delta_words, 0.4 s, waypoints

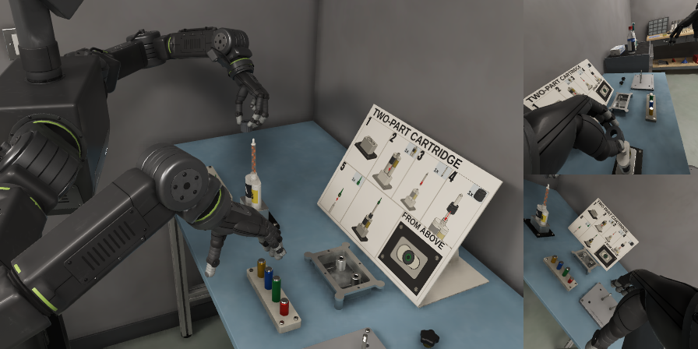R -32 489 601, 0 100 0, 85 0 53, 81, tips 13 -10 103, 18 89 104, 3 90 105, -11 90 102, -24 88 86. L -36 507 1126, -23 88 -41, -88 -1 47, 20, tips 12 -22 104, 20 -52 105, 5 -55 105, -8 -36 47, -18 -35 43. Camera 772, 0 50 87, 100 0 0

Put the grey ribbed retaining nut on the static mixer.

R right 0t500500500 L right 14 down 5 near 21 tipaway 0 close 15t501486496i499505498m500508497r500500500l500500500
